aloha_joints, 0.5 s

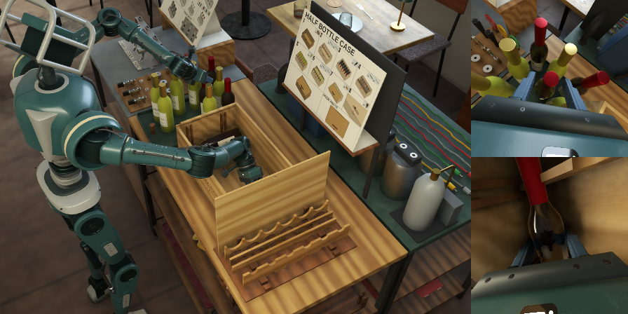R joints 77 41 -111 70 -120 86 -133, 506 -438 49, -7 -64 -77, 9 76 -64, 57. L joints 103 10 -119 83 60 -72 -74, 623 80 225, 66 27 -71, 38 -92 0, 55. Torso joints 509. Base. Camera -251 -1348 1483, 41 57 -72, 81 -59 0
[1.805, 0.182, -2.075, 1.440, 1.043, -1.253, -1.300, 0.50, 1.348, 0.718, -1.939, 1.221, -2.097, 1.507, -2.328, 0.52, 0.509, 0.000, 0.000, 0.000]

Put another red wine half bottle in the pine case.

[1.802, 0.179, -2.076, 1.436, 1.043, -1.252, -1.300, 0.15, 1.351, 0.719, -1.940, 1.231, -2.103, 1.511, -2.316, 0.66, 0.509, 0.000, 0.000, 0.000]
